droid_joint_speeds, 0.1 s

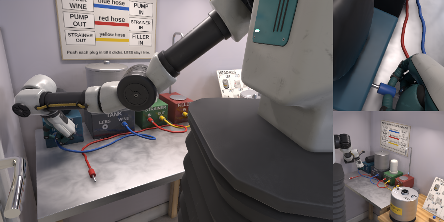R joints 41 11 42 -10 -89 161, 541 -421 39, 48 -12 -87, -85 -33 -42, 4, tips 17 34 106, 18 60 107, 6 45 63, -10 43 56, -22 42 51. Torso joints 430. Base. Camera 234 284 433, -11 -93 -35, -99 9 6

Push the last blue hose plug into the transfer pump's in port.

[0.09, 0.02, -0.18, 0.01, 0.10, -0.01, 1.00, 0.000, 0.000, 0.000, 0.000, 0.000, 0.000, 0.000, 0.000, 0.000, 0.000, 0.000, 0.000, 0.000, 0.000, 0.000, 0.000, 0.000, 0.000, 0.00]
